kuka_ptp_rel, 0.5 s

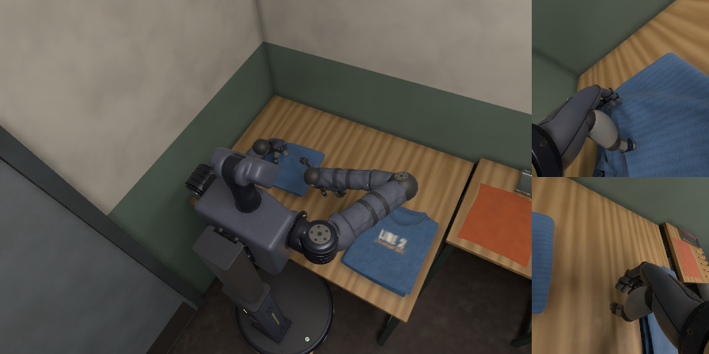R joints 86 26 -109 127 54 -97 135, 394 -83 927, -12 7 -99, 86 -50 -14, 26, tips 15 26 124, 21 67 126, 5 68 125, -13 68 121, -28 70 109. L joints 6 19 -11 118 5 -85 26, 494 235 869, 0 0 -100, -99 -15 0, 80, tips 15 1 124, 21 -94 125, 4 -94 125, -12 -95 122, -27 -95 107. Torso joints 743. Base. Camera -276 -457 2243, 38 41 -83, 54 -82 -16

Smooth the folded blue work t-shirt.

R: GRIP(26.3)
L: PTP_REL {A1 -1.97, A2 0.11, A3 0.05, A4 -2.71, A5 -0.50, A6 4.58, A7 0.06}
